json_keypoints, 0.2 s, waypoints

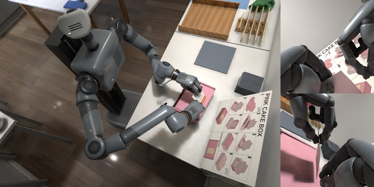R 626 -105 943, 19 28 -94, 53 78 34, 0, tips 17 42 123, 24 51 124, 6 49 123, -14 43 57. L 613 -23 975, 67 -18 -72, -69 19 -69, 0, tips 17 -41 122, 24 -53 124, 6 -54 123, -14 -43 57. Base. Camera 563 -433 1768, -28 37 -89, 93 32 -17
{"right": {"points": [602.9, -139.2, 1055.8, 620.5, -112.8, 939.6, 631.1, -97.3, 946.5], "thumb": [16.5, 41.7, 122.7], "index": [23.9, 51.3, 124.3], "middle": [5.6, 48.9, 123.4], "ring": [-13.6, 42.9, 56.6]}, "left": {"points": [532.3, -1.5, 1061.3, 605.8, -20.6, 967.9, 619.7, -24.5, 981.7], "thumb": [16.6, -40.7, 121.9], "index": [24.0, -52.6, 123.6], "middle": [5.6, -53.8, 122.8], "ring": [-13.5, -42.6, 56.7]}, "base": [0.0, 0.0, 0.000]}

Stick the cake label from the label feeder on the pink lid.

{"right": {"points": [602.9, -139.6, 1055.7, 620.4, -113.2, 939.5, 631.1, -97.6, 946.4], "thumb": [17.9, 53.2, 118.5], "index": [22.9, 44.7, 121.5], "middle": [5.6, 45.0, 121.3], "ring": [-13.5, 43.0, 56.6]}, "left": {"points": [532.6, -1.5, 1061.5, 606.2, -20.8, 968.2, 620.1, -24.6, 982.0], "thumb": [18.1, -50.3, 118.2], "index": [23.1, -46.2, 120.9], "middle": [5.6, -50.4, 121.1], "ring": [-13.4, -42.8, 57.3]}}
